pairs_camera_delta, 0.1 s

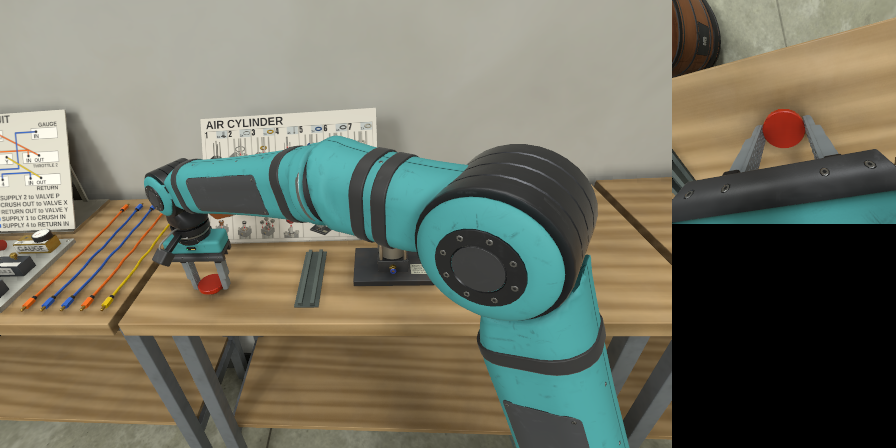R -259 121 794, 9 83 55, -99 3 12, 53. Base. Camera 539, -9 -83 -56

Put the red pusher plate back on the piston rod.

position x=-1 y=-4 z=-3 rotation rx=+0.1 ry=+0.0 rz=+0.0 grip=-10 | base forward=+0 left=+0 turn_left=+0.0
